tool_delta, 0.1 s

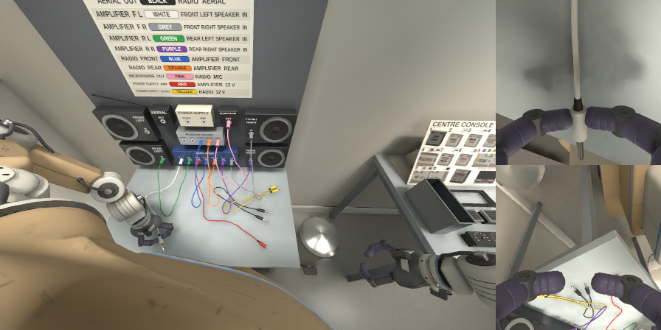R 326 543 98, -33 90 29, -66 0 -75, 20, tips 0 -19 130, 0 18 131. L -330 680 191, 7 99 -11, 84 0 54, 7, tips 0 12 129, 0 -11 129. Base. Head 26 50. Camera 714, 0 77 64, 100 0 0

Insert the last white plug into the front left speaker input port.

R500500500500500500501t500500500i500500500 L508504490504499485493t500494497i500508496 B500500500
